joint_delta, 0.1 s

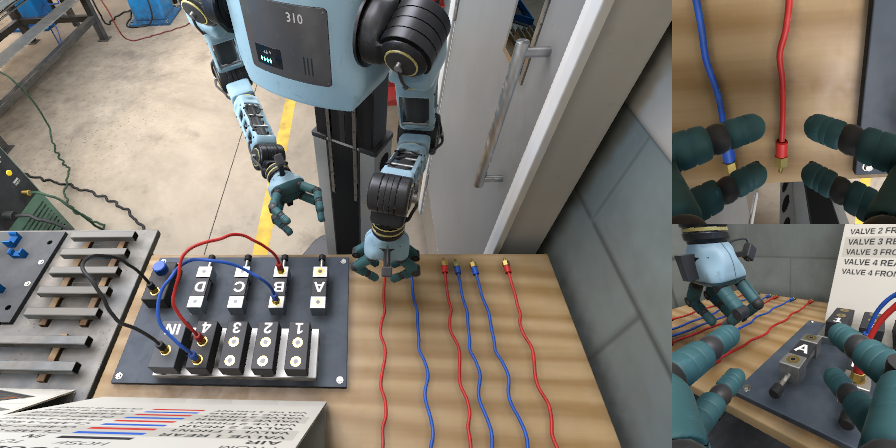R joints -24 24 -50 113 -29 9 114, 263 102 962, 52 85 -4, 85 -52 1, 60, tips 18 -38 131, 19 39 131, -19 39 131, -19 -38 131. L joints -27 -3 15 139 4 -108 103, 273 306 908, 8 4 -100, 44 -90 0, 22, tips 19 19 109, 19 -19 109, -19 -19 109, -19 20 109. Torso joints 806. Base. Camera 670 483 1591, -52 -38 -77, -53 84 -6

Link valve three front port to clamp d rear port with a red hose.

R509500485518500476502499t500500500i500500500m500500500r500500500 L479486502469505506498499t500500500i500500500m500500500r500500500 B500500500
